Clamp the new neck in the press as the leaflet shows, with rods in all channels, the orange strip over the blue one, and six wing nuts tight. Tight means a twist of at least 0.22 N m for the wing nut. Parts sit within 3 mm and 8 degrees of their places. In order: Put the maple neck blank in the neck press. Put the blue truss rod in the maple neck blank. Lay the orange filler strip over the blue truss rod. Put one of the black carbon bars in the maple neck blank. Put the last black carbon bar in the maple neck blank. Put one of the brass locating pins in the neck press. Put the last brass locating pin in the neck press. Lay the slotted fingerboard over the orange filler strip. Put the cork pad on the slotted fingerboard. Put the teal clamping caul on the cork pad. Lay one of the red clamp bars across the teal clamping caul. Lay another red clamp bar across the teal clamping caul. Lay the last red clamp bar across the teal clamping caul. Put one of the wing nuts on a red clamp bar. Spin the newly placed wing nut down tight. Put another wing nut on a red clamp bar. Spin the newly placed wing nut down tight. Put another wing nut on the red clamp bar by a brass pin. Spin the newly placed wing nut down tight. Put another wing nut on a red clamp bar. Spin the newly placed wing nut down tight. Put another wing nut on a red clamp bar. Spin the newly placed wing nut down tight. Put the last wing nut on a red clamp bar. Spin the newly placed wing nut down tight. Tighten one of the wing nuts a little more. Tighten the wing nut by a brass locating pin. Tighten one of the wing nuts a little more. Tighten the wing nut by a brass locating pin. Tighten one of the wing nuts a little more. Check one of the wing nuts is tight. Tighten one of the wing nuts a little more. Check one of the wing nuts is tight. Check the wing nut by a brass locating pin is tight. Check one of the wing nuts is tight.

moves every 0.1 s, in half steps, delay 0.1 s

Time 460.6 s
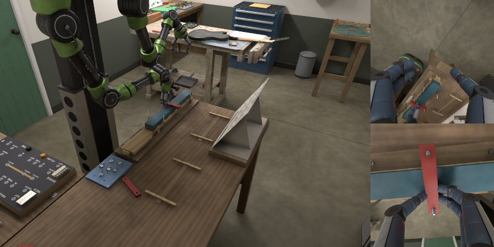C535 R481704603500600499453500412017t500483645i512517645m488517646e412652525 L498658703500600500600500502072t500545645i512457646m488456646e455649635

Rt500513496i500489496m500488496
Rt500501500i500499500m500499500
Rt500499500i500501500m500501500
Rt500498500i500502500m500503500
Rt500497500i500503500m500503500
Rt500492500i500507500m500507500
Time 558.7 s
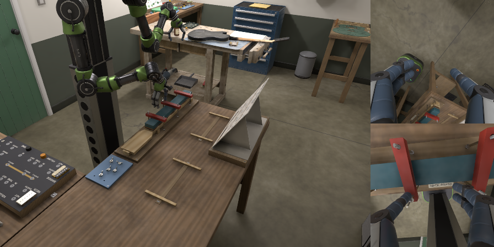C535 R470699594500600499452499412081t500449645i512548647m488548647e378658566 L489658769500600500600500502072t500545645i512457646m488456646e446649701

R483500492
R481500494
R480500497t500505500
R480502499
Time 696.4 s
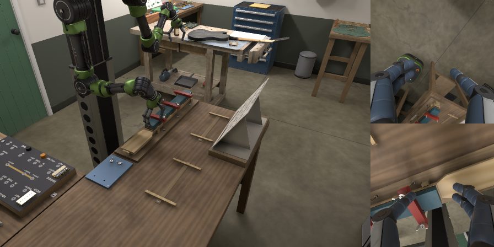C535 R466699547500600500431500428074t500457646i512548646m488548647e376658567 L489658769500600500600500502072t500545645i512457646m488456646e446649701

R491500514t500492500
R494500515t500492499
R496500516t500493499
R501500515t500493499
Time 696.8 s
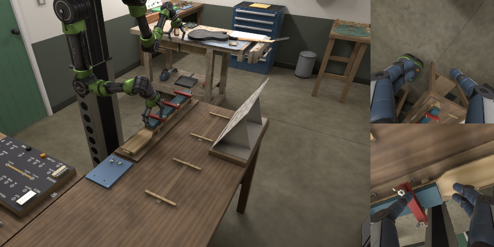C535 R465699549499600500431499428079t500452646i512548646m488548647e375658568 L489658769500600500600500502072t500545645i512457646m488456646e446649701

R501500515
R503500515
R507500514
R509498514
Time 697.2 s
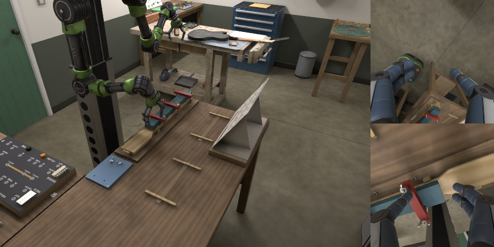C535 R465699551499600500431499428080t500451645i512548646m488548647e374658568 L489658769500600500600500502072t500545645i512457646m488456646e446649701

R512498511t500494500
R514500509
R517500506t500492500
R518500502
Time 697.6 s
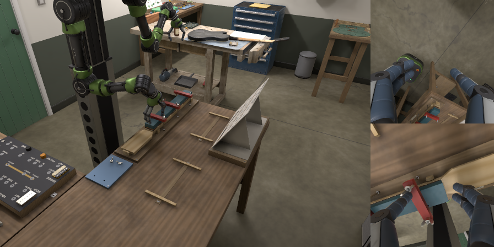C535 R467699553499600500431499428080t500451646i512548646m488548647e375658568 L489658769500600500600500502072t500545645i512457646m488456646e446649701

R519500498t500495499
R518498494
R514498491t500498499
R513498489t500500499
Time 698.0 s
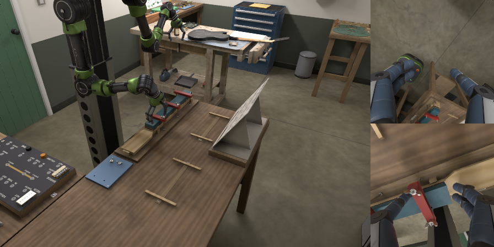C535 R470699553499600500431499427085t500446645i512548646m488548647e377658567 L489658769500600500600500502072t500545645i512457646m488456646e446649701

R511498486t500502500
R509498486t500503500
R508498483t500503501
R504498482t500504501
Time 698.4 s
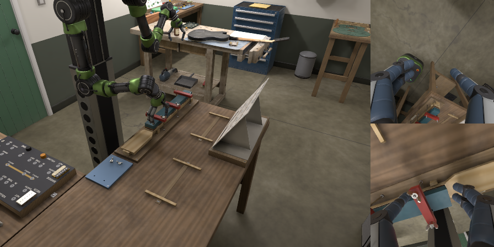C535 R472699551499600500431499427084t500447645i512548646m488548647e379658566 L489658769500600500600500502072t500545645i512457646m488456646e446649701

R502500482t500504501
R498500483t500505501
R496500483
R494500482t500506500
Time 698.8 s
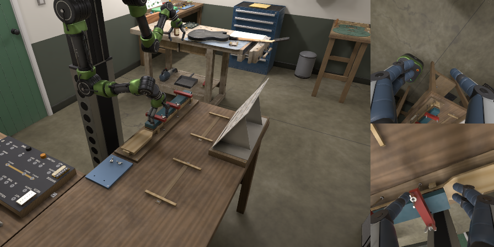C535 R472699549499600500431499427083t500448645i512548646m488548647e381658566 L489658769500600500600500502072t500545645i512457646m488456646e446649701

R489500483
R489500485t500506500
R484498488
R483498492t500505500
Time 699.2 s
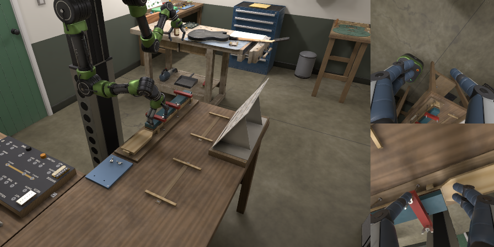C535 R471699547499600500431499428081t500450645i512548646m488548647e380658566 L489658769500600500600500502072t500545645i512457646m488456646e446649701

R481498496t500505500
R480498497
R480498499
R481498502
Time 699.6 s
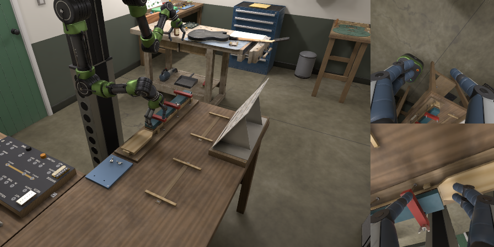C535 R469699546499600500431499428079t500452645i512548646m488548647e379658567 L489658769500600500600500502072t500545645i512457646m488456646e446649701

R483500504
R484500509
R486498509t500500501
R487498511
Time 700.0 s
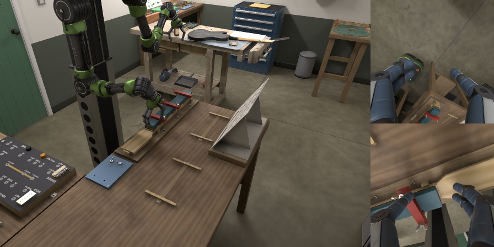C535 R466699547499600500431499428077t500454645i512548646m488548647e376658568 L489658769500600500600500502072t500545645i512457646m488456646e446649701

R491498512t500498500
R493500515t500498500
R494500515t500497500
R496500516t500496500
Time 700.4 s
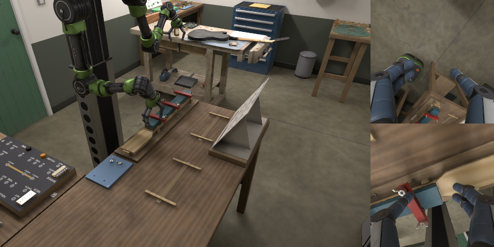C535 R465699549499600499431499428077t500454646i512548646m488548647e375658568 L489658769500600500600500502072t500545645i512457646m488456646e446649701

R498500516
R503500515t500496499
R505500513t500495499
R509500512
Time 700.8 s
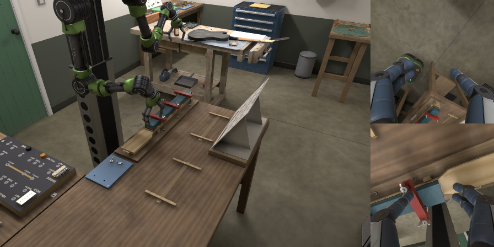C535 R465699551499600499431499428077t500454646i512548646m488548647e374658568 L489658769500600500600500502072t500545645i512457646m488456646e446649701

R512500511t500494499
R515500507
R515500506t500493500
R516498502
